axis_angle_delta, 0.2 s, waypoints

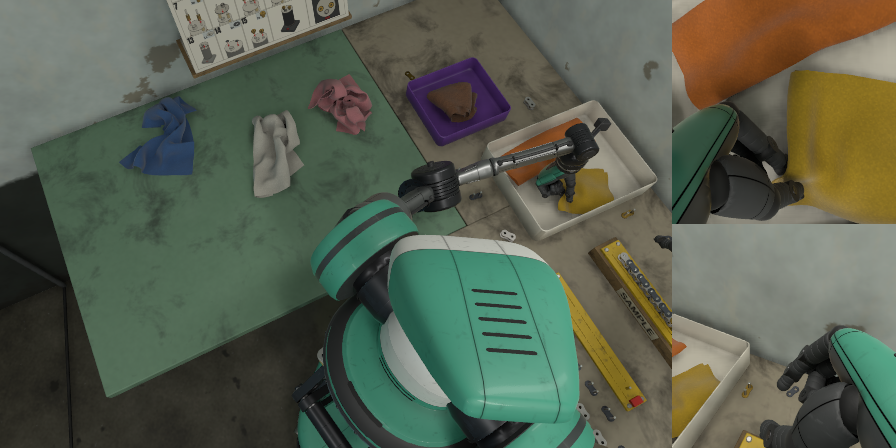R 584 -110 1065, 14 50 -86, 99 -12 9, 17, tips 15 24 124, 15 69 126, 7 44 74, -10 40 66, -21 39 59. L 620 95 852, 8 -66 -75, 10 -74 66, 0, tips 16 -37 126, 19 -53 126, 6 -44 70, -10 -40 62, -21 -40 56. Base. Camera -185 -25 2042, 23 31 -92, 80 -60 0

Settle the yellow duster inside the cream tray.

right position: 0.0 0.0 0.0; rotation: -0.69 0.61 0.38 0.3; gripper: 1.8; thumb: 0.0 -0.1 0.0; index: 0.0 0.1 0.0; middle: 0.0 -0.1 -0.1; ring: 0.0 -0.1 0.0; little: 0.0 0.0 0.0
left position: 0.0 0.0 0.3; gripper: 0.0; thumb: 0.0 -1.7 -0.6; index: 0.0 1.5 -0.5; middle: 0.0 0.0 -0.3; ring: 0.0 0.0 -0.3; little: 0.0 0.0 -0.2
base: 0.0 0.0 0.0
